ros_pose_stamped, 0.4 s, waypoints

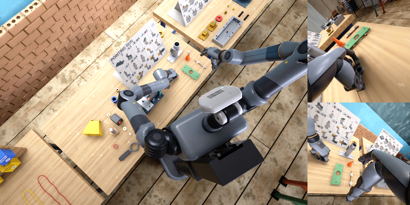R 392 -318 258, 0 0 -100, 100 0 0, 96, tips 17 -13 122, 29 106 123, 6 107 125, -18 107 121. L 483 -128 -1, 0 0 -100, -20 98 0, 15, tips 17 -24 108, 26 -67 109, 6 -44 75, -13 -40 67. Base. Camera 36 259 1302, 26 -14 -96, -48 -88 0
right_pose: {position: {x: 0.3919, y: -0.3183, z: 0.2576}, orientation: {x: -0.707, y: -0.707, z: 0.000, w: 0.000}}
right_gripper: {position: 0.0960}
right_thumb: {thumb_x: 0.0168, thumb_y: -0.0127, thumb_z: 0.1219}
right_index: {index_x: 0.0291, index_y: 0.1060, index_z: 0.1235}
right_middle: {middle_x: 0.0056, middle_y: 0.1070, middle_z: 0.1246}
right_ring: {ring_x: -0.0180, ring_y: 0.1068, ring_z: 0.1211}
left_pose: {position: {x: 0.4835, y: -0.1282, z: -0.0011}, orientation: {x: -0.098, y: 0.995, z: 0.001, w: 0.001}}
left_gripper: {position: 0.0147}
left_thumb: {thumb_x: 0.0173, thumb_y: -0.0241, thumb_z: 0.1076}
left_index: {index_x: 0.0258, index_y: -0.0669, index_z: 0.1085}
left_middle: {middle_x: 0.0056, middle_y: -0.0437, middle_z: 0.0750}
left_ring: {ring_x: -0.0131, ring_y: -0.0404, ring_z: 0.0666}
base: {forward: 0.0000, left: 0.0000, turn_left: 0.000}

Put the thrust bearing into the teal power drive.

right_pose: {position: {x: 0.3921, y: -0.3185, z: 0.2574}, orientation: {x: -0.707, y: -0.707, z: 0.000, w: 0.000}}
left_pose: {position: {x: 0.4836, y: -0.1284, z: -0.0014}, orientation: {x: -0.102, y: 0.995, z: 0.002, w: 0.000}}
left_gripper: {position: 0.0112}
left_thumb: {thumb_x: 0.0173, thumb_y: -0.0246, thumb_z: 0.1066}
left_index: {index_x: 0.0256, index_y: -0.0640, index_z: 0.1087}
left_middle: {middle_x: 0.0056, middle_y: -0.0433, middle_z: 0.0751}
left_ring: {ring_x: -0.0131, ring_y: -0.0404, ring_z: 0.0673}
base: {forward: 0.0001, left: 0.0000, turn_left: 0.000}
